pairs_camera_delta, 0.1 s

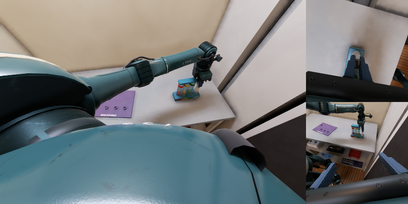R 407 154 122, -31 -29 90, 83 -54 11, 110. L 268 -105 643, 21 52 83, 17 81 -55, 11. Base. Head 32 56. Camera 576, 0 -57 -82

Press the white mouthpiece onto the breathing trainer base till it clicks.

R: position x=+0 y=+0 z=+0 | L: position x=+2 y=+1 z=+2 rotation rx=+0.0 ry=-0.4 rz=+0.3 grip=-11 | base forward=+0 left=+0 turn_left=+0.0 | head pan=-0.1 tilt=+0.0
